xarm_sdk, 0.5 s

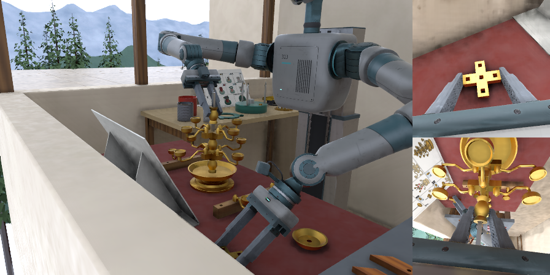R 536 3 260, 12 70 -70, -99 17 0, 33. L 772 374 20, 67 -23 -70, -32 -95 0, 80. Base. Camera 1184 852 463, -57 -78 -26, -81 59 1
right.set_servo_cartesian([535.8, 3.0, 259.9, 179.9, 45.6, -99.9])
right.set_gripper_position(216)
left.set_servo_cartesian([772.0, 374.4, 19.9, 179.9, -45.2, -18.4])
left.set_gripper_position(529)
base.move(0.0, 0.0, 0.0)

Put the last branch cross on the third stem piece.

right.set_servo_cartesian([536.0, 2.9, 231.2, 179.7, 45.5, -100.0])
right.set_gripper_position(342)
left.set_servo_cartesian([772.0, 373.8, 42.1, 179.8, -45.2, -18.3])
left.set_gripper_position(462)
